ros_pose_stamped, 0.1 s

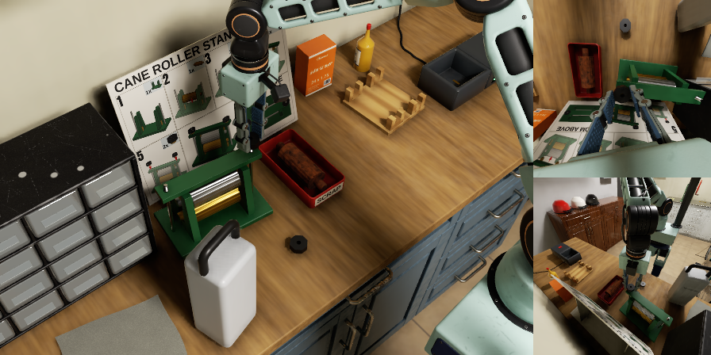R 593 77 1017, 0 0 -100, -21 98 0, 34. Base. Camera -9 615 1876, 45 -44 -77, -68 -73 1
pose: {position: {x: 0.5926, y: 0.0768, z: 1.0175}, orientation: {x: 0.104, y: -0.995, z: 0.001, w: 0.000}}
gripper: {position: 0.0342}
base: {forward: 0.0000, left: 0.0000, turn_left: 0.000}

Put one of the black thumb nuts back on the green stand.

pose: {position: {x: 0.5930, y: 0.0766, z: 1.0143}, orientation: {x: 0.104, y: -0.995, z: 0.000, w: 0.000}}
gripper: {position: 0.0247}
